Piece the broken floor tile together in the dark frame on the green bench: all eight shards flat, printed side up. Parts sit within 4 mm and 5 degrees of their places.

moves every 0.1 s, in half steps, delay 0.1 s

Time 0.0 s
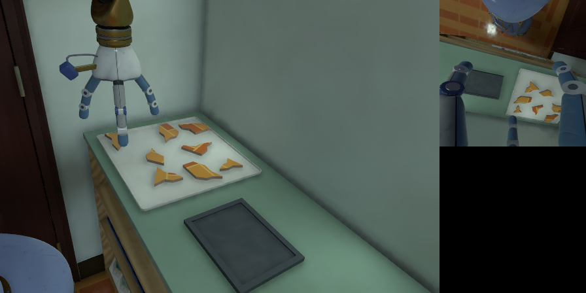C530 R457576397501600499471501596142t500418647i571541647m429541647e404511335

hold
B501503501
B503510505
B506519511
B509529516
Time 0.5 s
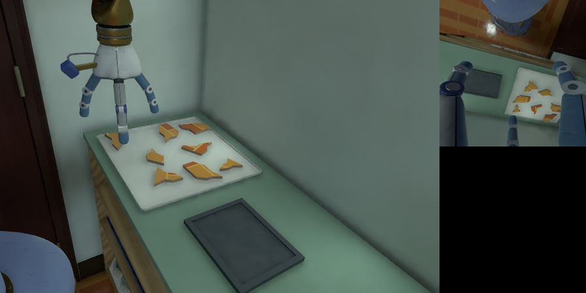C530 R456576400501600499470501595142t500418647i571541647m429541647e404511337

B511538520
B513545524
B515552527
B516556529
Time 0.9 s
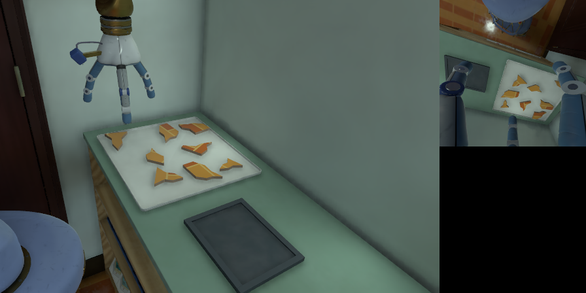C530 R451576423501600499464501593142t500418647i571541647m429541647e403511354

B516559531
B517560532
B517560532
B516557530
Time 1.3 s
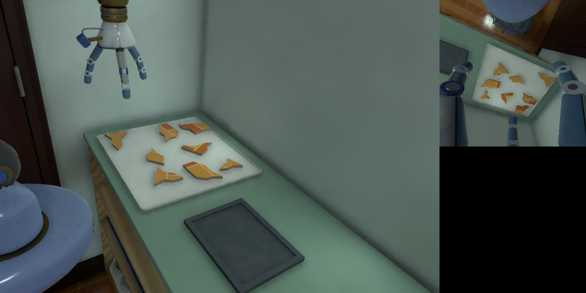C530 R441576454501600499455501589142t500418647i571541647m429541647e400511381

B515553527
B513547525
B511539521
B509530516
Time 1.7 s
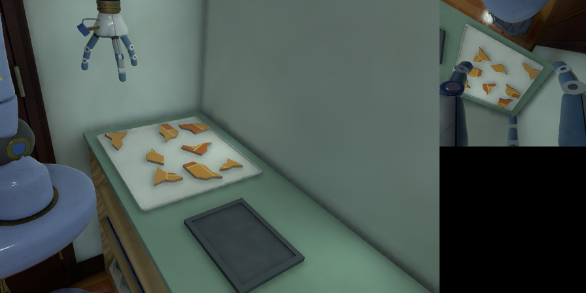C530 R430576481501600499448501586142t500418647i571541647m429541647e394511406

B507521511
B503511506
hold
hold
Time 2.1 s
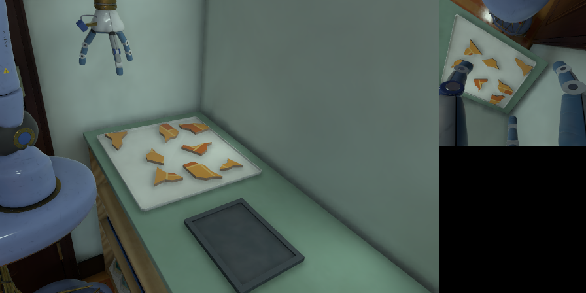C530 R425576490501600499446501584142t500418647i571541647m429541647e391511416

hold
hold
hold
hold
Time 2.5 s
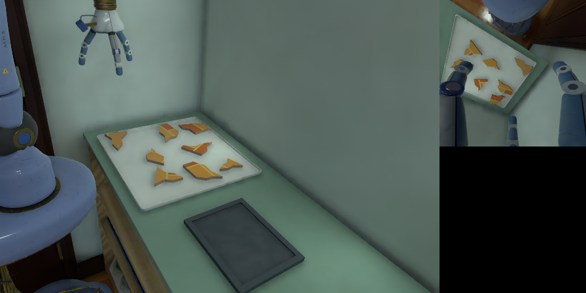C530 R425576490501600499446501584142t500418647i571541647m429541647e391511416

hold
R504500504t500503500i497499500m503499500
R510502508t500509500i492496500m508496500
R516506514500502500500t500512500i490494500m510494500
R518508518t500510500i491494500m509494500
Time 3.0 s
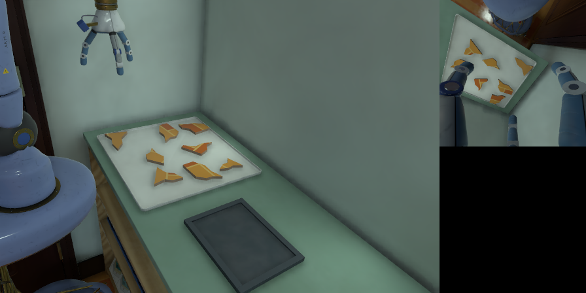C530 R426576490501600499446501584139t500422647i567539647m433539647e392511417

R522514522500504500500t500507500i491495500m509495500
R526520526t500506500i491495500m509495500
R527526529500504500500t500505500i491495500m509495500
R525530528t500506500i491495500m509495500
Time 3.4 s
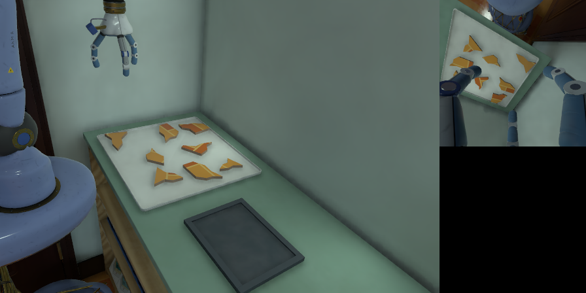C530 R431579495501600499448501585113t500434647i555532647m445532647e395511422

R525532528502504498500t500507500i492495500m508495500
R525534528t500508500i497498500m503498500
R527538529502504500500t500508500i497498500m503498500
R527540529t500499500i496498500m504498500
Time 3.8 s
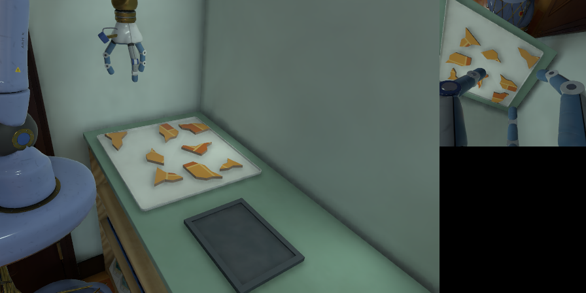C530 R436586501501600499450501587093t500442647i546527647m454527647e400513429

R527542531500504500500t500510500i480489497m520489497
R525544530t500501500i499500500m501500500
R527548531502504498500t500503499i504502500m496502500
R527552529502504498500t500502500i507504501m493504501
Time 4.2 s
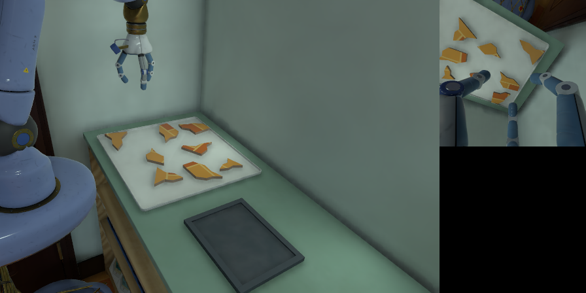C530 R442595508500600498452501588071t500450647i535520646m465520646e405516438

R528554527t500501500i504502500m496502500
R528556527500502500500i502501500
R527558529502504500500
R525560528
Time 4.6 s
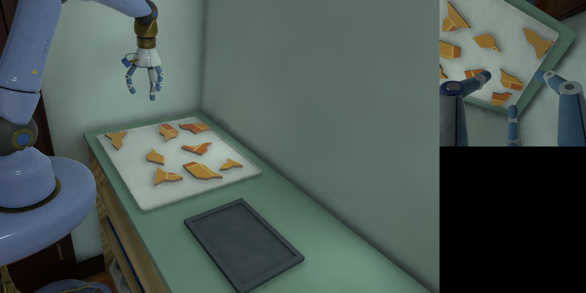C530 R448607514500600498454501589084t500450647i543525647m457525647e411521446

R526564526502504498500
R526568526
R526576526500504500500
R527582529
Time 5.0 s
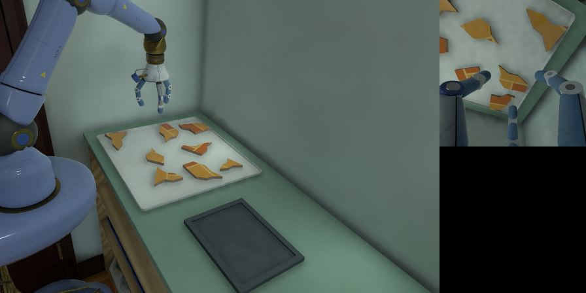C530 R454621520501600499457501590085t500449647i544525647m457525647e416527454

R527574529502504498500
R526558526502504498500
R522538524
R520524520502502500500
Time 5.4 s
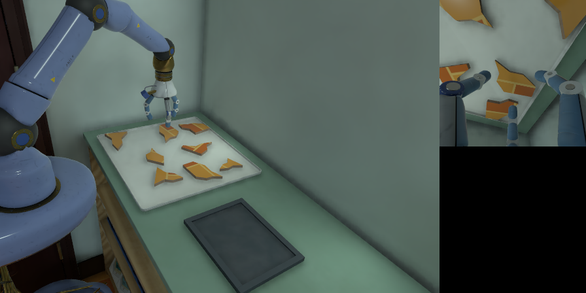C530 R460636526500600498459502591085t500449647i544525647m457525647e423537463

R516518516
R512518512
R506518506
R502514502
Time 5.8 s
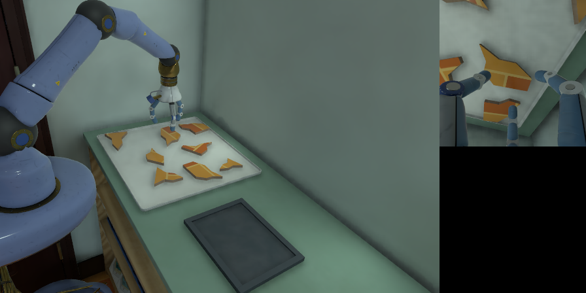C530 R463641529500600499460501592085t500449647i544525647m457525647e426543467

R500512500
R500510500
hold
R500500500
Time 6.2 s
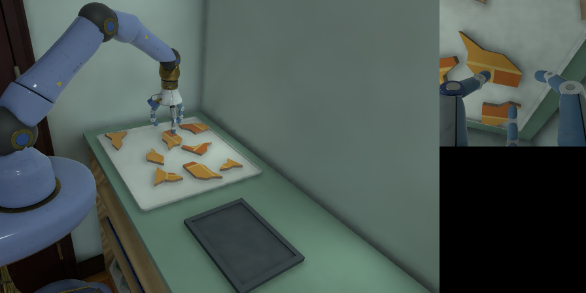C530 R464644530500600499460501592085t500449647i544525647m457525647e426544468

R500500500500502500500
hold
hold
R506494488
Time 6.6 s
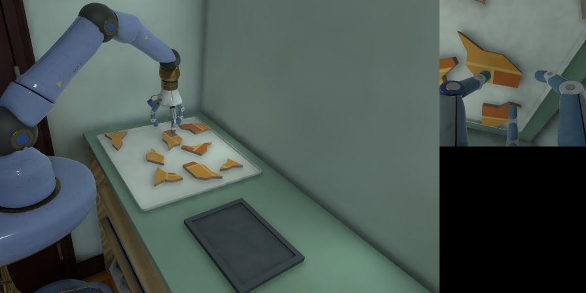C530 R464644530500600499461501592085t500449647i544525647m457525647e426544468

R510490474
R515492456
R517496448
R519498452500502500500
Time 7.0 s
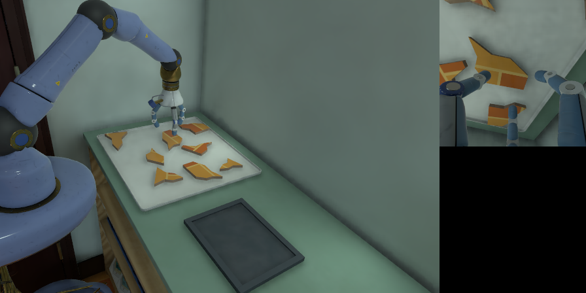C530 R465643525500600499461501592085t500449647i544525647m457525647e427541465

R515500464
R508502478
R502500490
R500504496
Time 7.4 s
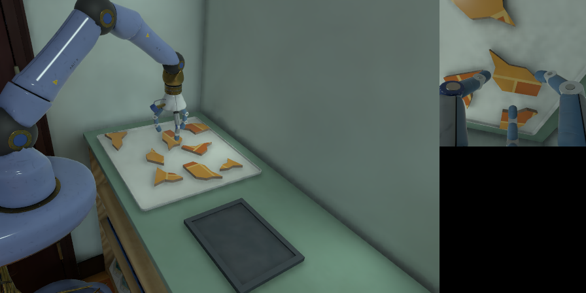C530 R469643517500600500462500592085t500449647i544525647m457525647e428538460

R500506498
R500506500
hold
hold
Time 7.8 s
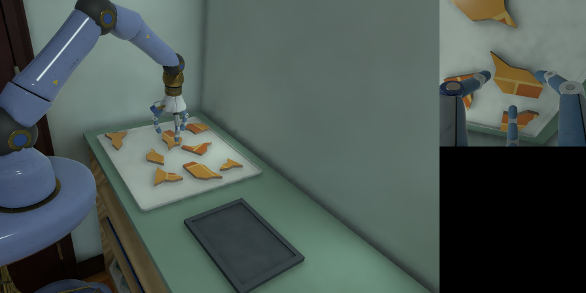C530 R469644516500600499462501592085t500449647i544525647m457525647e428538460

hold
R500508500
R500516498
R500520498
R500518498
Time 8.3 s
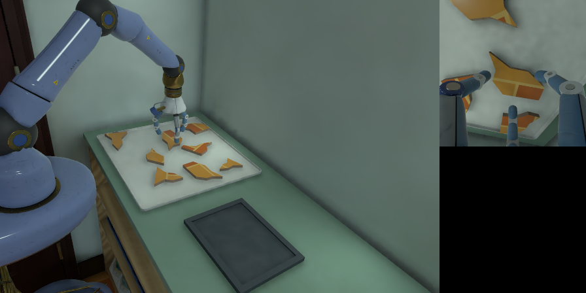C530 R469646516500600499462501592085t500449647i544525647m457525647e428539461

R498514498
R500508500
hold
R500500500
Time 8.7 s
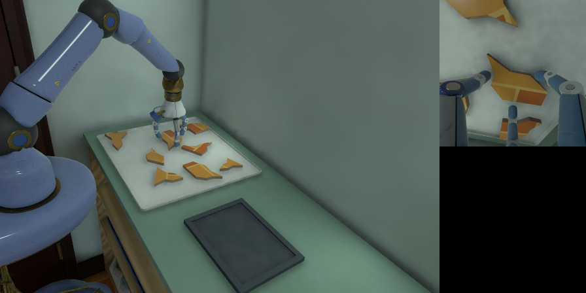C530 R468649516500600499462501592085t500449647i544525647m457525647e429540462

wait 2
Rt500503500i498499500m502499500
Rt500508500i493496500m507496500
Rt500512500i490494500m510494500
Rt500512500i490494500m510494500
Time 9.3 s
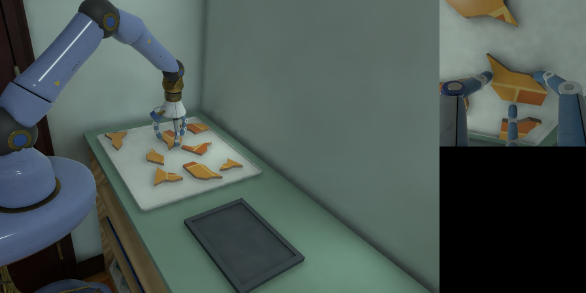C530 R468649516500600499462501592076t500454647i540523647m460523647e429540462

Rt500499500m511494500
Ri501501500m507496500
Rt500508498i492495498m507496498
Rt500513497i490495497m508495497
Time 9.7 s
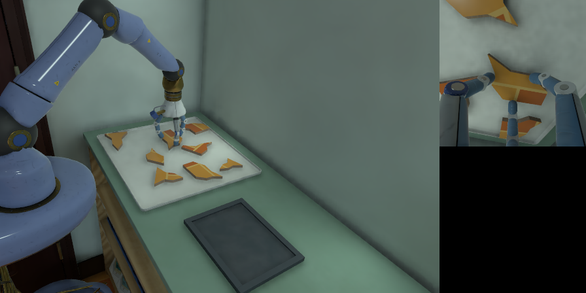C530 R468649516501600500462501592065t500456647i536520647m468518647e429540461

Rt500513498i488494497m509495497
Ri488494497m510495497
Rt500509498i487493497m512494497
Rt500510497i485492496m513493496
Rt500511497i484491496m514493495
Rt500512497i483491495m515492495
Rt500513497i482490495m516491495
Rt500514496i481489494m518491494
R500502500i480488494m519490494
Rt500515495i479488493m519489493
R500500500
R500498500
R500496500
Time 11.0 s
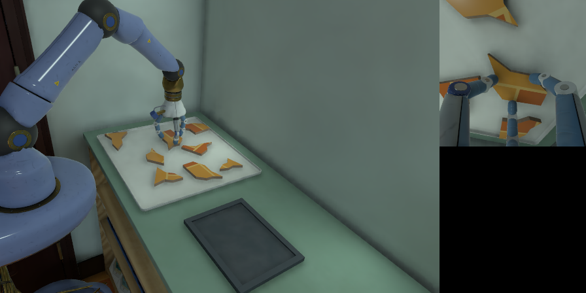C530 R468649516500600499461501592060t500464646i535520647m468518647e429540461

R500492500
R500488500e490494502
R502484496
R508480484
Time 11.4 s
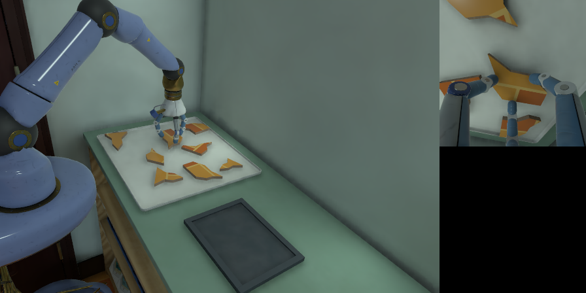C530 R468647516500600499462501592060t500464646i535520647m468518647e428539461

R519476470
R529476453500502500500
R537478437
R548480419500504500500
